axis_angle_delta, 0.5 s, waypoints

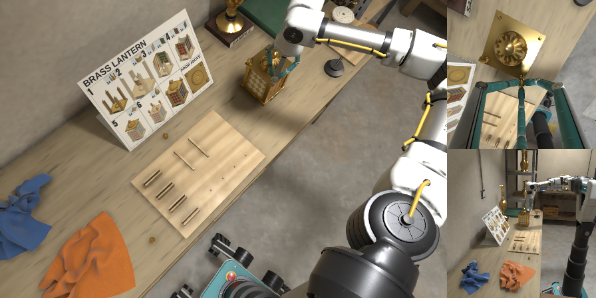R 395 -603 976, 1 0 -100, -97 22 -1, 11, tips 0 -13 199, 10 5 199, -11 6 199. Base. Camera 231 21 1808, 16 -34 -93, -80 -60 9

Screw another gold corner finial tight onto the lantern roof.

position: 0.0 0.0 -0.4; rotation: -0.95 0.19 -0.26 0.2; gripper: 0.0; thumb: 0.0 1.0 -0.4; index: -1.1 -0.9 -0.5; middle: 1.1 -0.7 -0.5
base: 0.0 0.0 0.0
